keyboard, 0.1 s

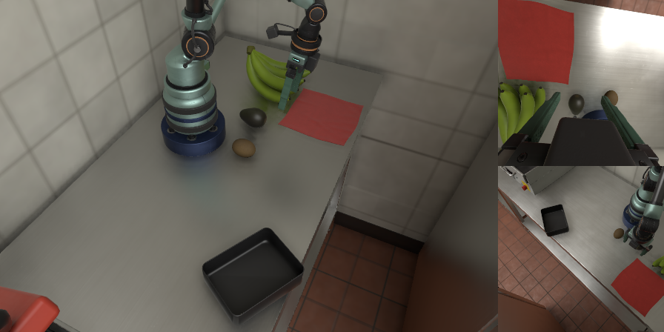R 101 623 828, -18 98 0, -42 -7 -90, 80. Camera 759, 0 73 68, 100 0 0

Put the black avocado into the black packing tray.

> a16 f14 w12 k1 j2
